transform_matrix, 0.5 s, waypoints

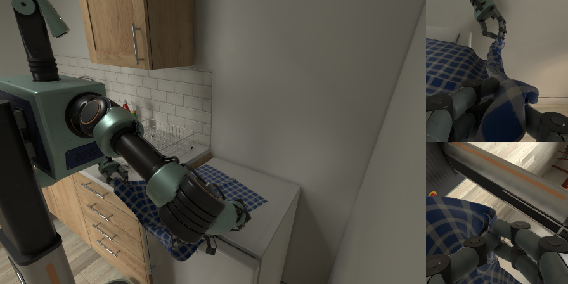R 162 -361 65, -47 69 -56, -69 11 72, 0, tips 0 -7 146, 12 4 147, -12 3 147. L 220 -6 127, -15 -95 -28, -99 13 8, 0, tips 0 6 147, 12 -5 147, -12 -6 148. Camera -232 -759 683, 76 50 -41, 56 -83 2
right matrix: -0.552 -0.689 -0.470 0.162 -0.720 0.109 0.685 -0.361 -0.421 0.717 -0.557 0.065; gripper: 0.000; thumb: 0.000 -0.007 0.146; index: 0.012 0.004 0.147; middle: -0.012 0.003 0.147
left matrix: 0.043 -0.988 -0.152 0.220 -0.293 0.133 -0.947 -0.006 0.955 0.085 -0.283 0.127; gripper: 0.000; thumb: 0.000 0.006 0.147; index: 0.012 -0.005 0.147; middle: -0.012 -0.006 0.148

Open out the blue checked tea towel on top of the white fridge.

right matrix: -0.552 -0.689 -0.470 0.162 -0.720 0.110 0.685 -0.361 -0.421 0.716 -0.557 0.065; thumb: 0.000 0.017 0.132; index: 0.012 -0.017 0.137; middle: -0.012 -0.015 0.137
left matrix: 0.042 -0.988 -0.152 0.220 -0.292 0.133 -0.947 -0.006 0.955 0.084 -0.283 0.128; thumb: 0.000 -0.021 0.131; index: 0.012 0.015 0.136; middle: -0.012 0.014 0.137
